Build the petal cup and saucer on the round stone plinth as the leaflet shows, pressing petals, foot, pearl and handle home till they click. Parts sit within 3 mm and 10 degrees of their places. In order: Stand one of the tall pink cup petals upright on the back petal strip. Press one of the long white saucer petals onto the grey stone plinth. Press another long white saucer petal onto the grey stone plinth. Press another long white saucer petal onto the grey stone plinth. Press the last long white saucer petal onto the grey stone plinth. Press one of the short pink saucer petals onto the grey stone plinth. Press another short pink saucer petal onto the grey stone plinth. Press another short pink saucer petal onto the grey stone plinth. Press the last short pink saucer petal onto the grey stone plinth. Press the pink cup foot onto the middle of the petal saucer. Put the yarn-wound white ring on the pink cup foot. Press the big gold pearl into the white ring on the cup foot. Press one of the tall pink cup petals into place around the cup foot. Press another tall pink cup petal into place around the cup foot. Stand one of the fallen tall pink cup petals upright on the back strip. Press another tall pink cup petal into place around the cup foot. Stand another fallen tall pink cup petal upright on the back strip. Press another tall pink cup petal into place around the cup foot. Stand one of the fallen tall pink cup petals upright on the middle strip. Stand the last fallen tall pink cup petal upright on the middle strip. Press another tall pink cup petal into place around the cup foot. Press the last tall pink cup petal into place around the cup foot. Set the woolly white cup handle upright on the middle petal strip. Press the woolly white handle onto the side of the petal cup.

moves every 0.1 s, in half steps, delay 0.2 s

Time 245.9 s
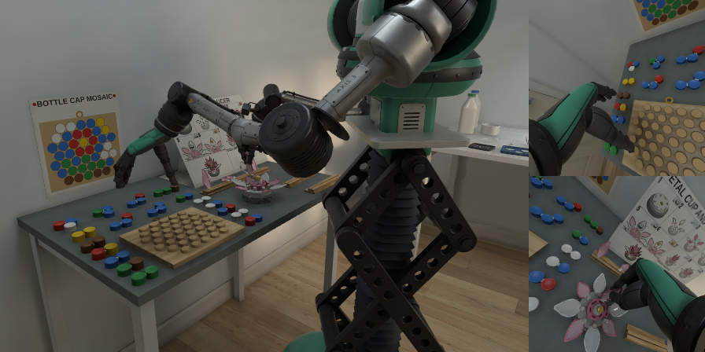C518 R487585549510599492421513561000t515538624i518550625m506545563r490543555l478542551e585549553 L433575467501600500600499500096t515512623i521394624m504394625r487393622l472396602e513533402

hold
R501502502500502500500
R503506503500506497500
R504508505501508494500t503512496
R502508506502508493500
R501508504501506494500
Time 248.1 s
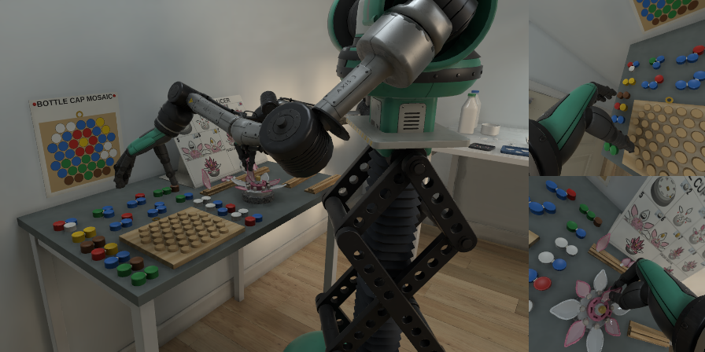C518 R487591550513599491426516565000t516538624i518550625m506545563r490543555l478542551e584550551 L433575467501600500600499500096t515512623i521394624m504394625r487393622l472396602e513533402

hold
Rt503510496i500493497
R501500502t501503499i500497499
Rt500499500i500501500
Rt500498500
Rt500498500i500501500
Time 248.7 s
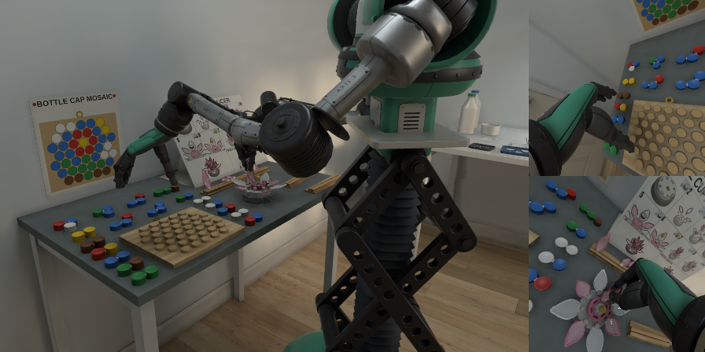C518 R487591550513599491426516565000t516538624i518551626m506545563r490543555l478542551e584550551 L433575467501600500600499500096t515512623i521394624m504394625r487393622l472396602e513533402

Rt500498500i500502501
Rt500495500i499507500m500500502r500499502l500499501
Rt500493500i498511500m500499506
Rt500495500i498509499r500500505l501498505
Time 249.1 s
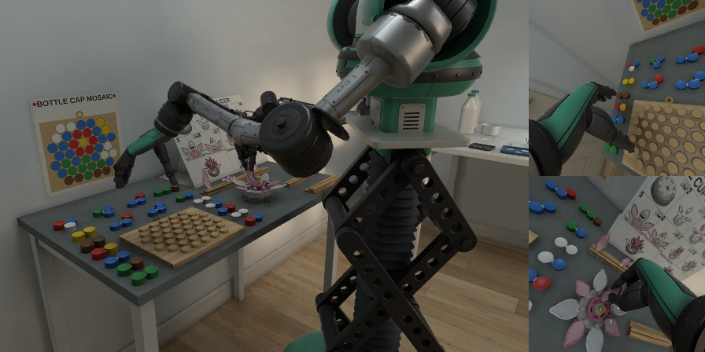C518 R487591551513599491426516565001t515533624i518555626m506544564r490542556l478542551e584550551 L433575467501600500600499500096t515512623i521394624m504394625r487393622l472396602e513533402

Rt500499500m500500503r500499504l501499503
Ri499502500m500498504r500499507l501498506
Rm500499504
Rt500501500m500499504r500499505l500499504
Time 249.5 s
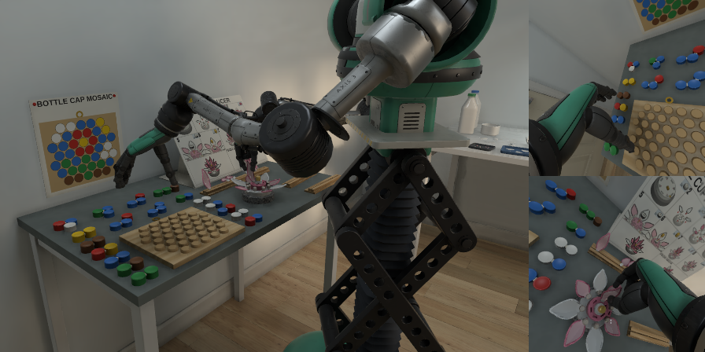C518 R487591551513599491426516565008t515530624i516562625m506544569r490541561l479540555e584550551 L433575467501600500600499500096t515512623i521394624m504394625r487393622l472396602e513533402

R502498499r500500502
Rm500501502
hold
hold
